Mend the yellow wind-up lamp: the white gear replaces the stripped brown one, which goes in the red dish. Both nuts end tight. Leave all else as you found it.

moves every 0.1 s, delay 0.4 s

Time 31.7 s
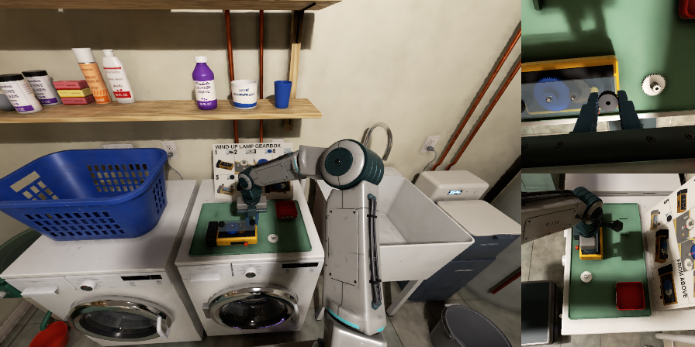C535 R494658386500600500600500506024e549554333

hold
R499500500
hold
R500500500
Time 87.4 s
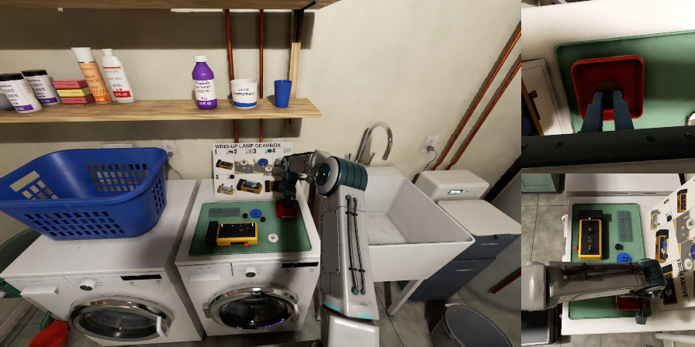C535 R535667423500600500504500400012e552570345

R500519500
R500521500
R500515500
R500508500
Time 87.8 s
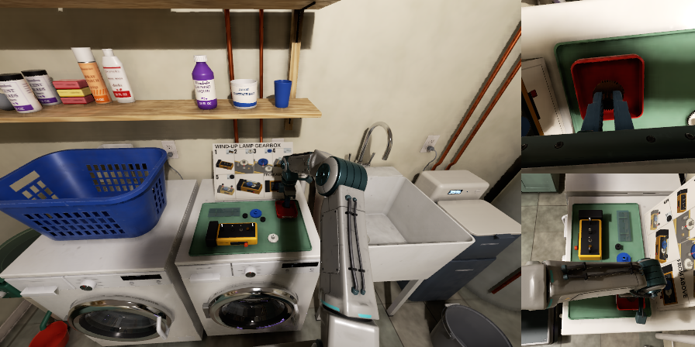C535 R535667424500600500504500400012e551571346

R500503500
hold
hold
R500501500500500500520
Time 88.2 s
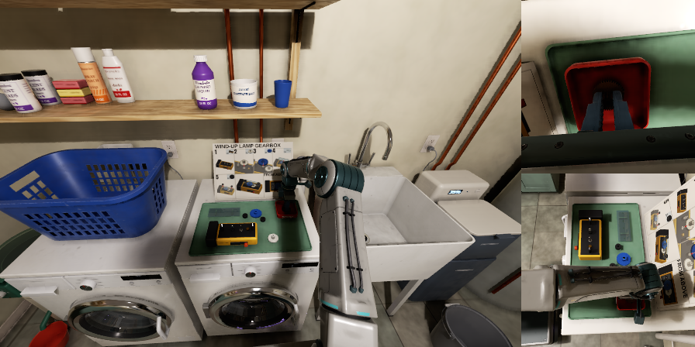C535 R535675423500600500504500400012e551574347

hold
R500500500
hold
R500498500
R500496500
